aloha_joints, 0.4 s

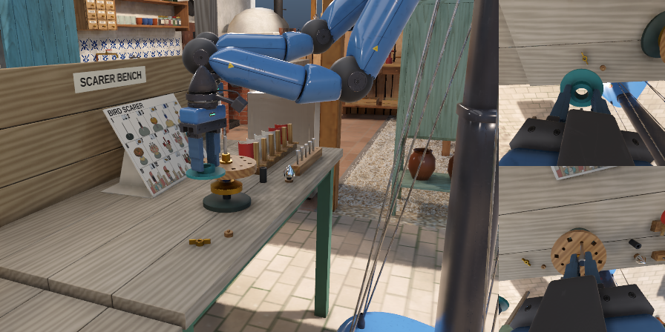R joints -27 43 50 0 -93 35, 612 53 221, 0 0 -100, -14 -99 0, 14. L joints 19 20 86 0 -106 -44, 530 370 205, 0 0 -100, -42 -91 0, 40. Torso joints 839. Base. Camera 241 1270 464, 20 -94 -27, -98 -20 -2
[0.330, 0.353, 1.503, 0.002, -1.856, -0.769, 0.42, -0.468, 0.757, 0.868, 0.000, -1.624, 0.611, 0.15, 0.839, 0.000, 0.000, 0.000]

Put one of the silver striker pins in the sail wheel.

[0.330, 0.353, 1.504, 0.002, -1.857, -0.769, 0.31, -0.468, 0.760, 0.841, 0.000, -1.600, 0.612, 0.07, 0.839, 0.000, 0.000, 0.000]
